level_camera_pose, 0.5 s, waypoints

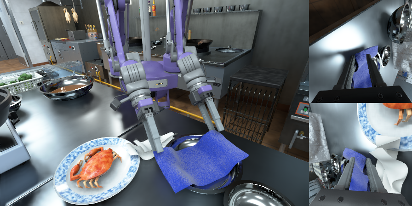R -7 324 348, 28 70 -65, -28 71 64, 32. L 183 324 430, 28 70 -65, 28 -71 -65, 32. Camera 1181, -2 46 89, 100 5 0
R498581337528570435472571564032 L546581357528570435528429435032

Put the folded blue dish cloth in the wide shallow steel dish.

R494572344528570434472572564059 L543572365528570435528429435059
